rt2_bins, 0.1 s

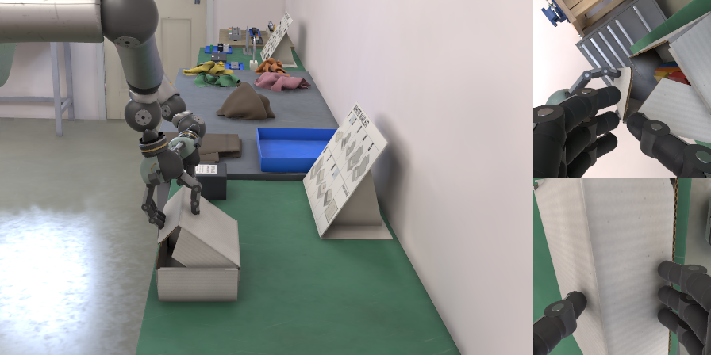R 486 -15 157, 30 0 -96, -96 0 -30, 61, tips 0 -40 145, 23 38 147, 0 39 147, -23 39 147. L 475 178 170, -12 -96 -25, 65 11 -75, 6, tips 0 13 144, 23 -11 147, 0 -10 145, -23 -10 146. Base. Camera 568 -1405 758, 8 93 -35, 100 -7 4

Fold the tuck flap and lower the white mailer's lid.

0 130 128 127 128 128 128 138 128 128 128 128 128 128 128 128 128 128 128 128 130 137 131 151 125 129 236 128 128 128 128 128 128 128 128 128 128 127 128 128 128 128
